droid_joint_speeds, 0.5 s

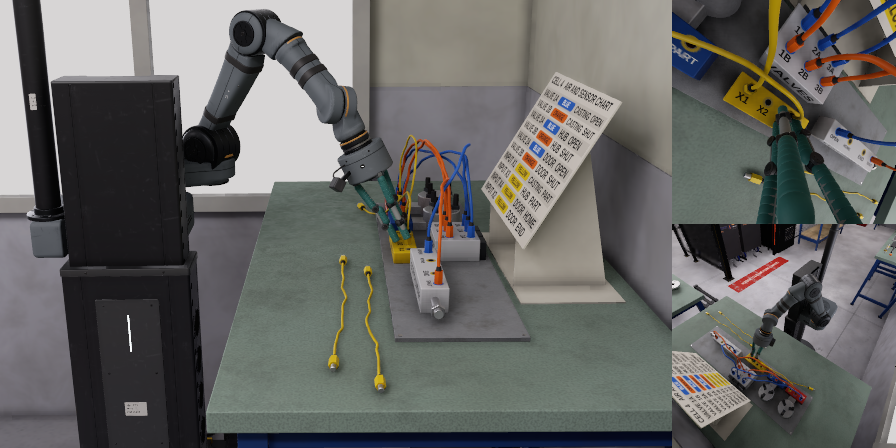R joints 69 52 21 113 19 26 -140, -80 -561 916, -8 -45 -89, -13 -88 46, 18. Torso joints 683. Base. Camera -1739 -400 1444, 96 -1 -29, -2 -100 -1

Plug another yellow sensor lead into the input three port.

[0.00, -0.01, 0.02, -0.01, 0.00, -0.01, 0.01, 0.78, 0.000, 0.000, 0.000, 0.000]
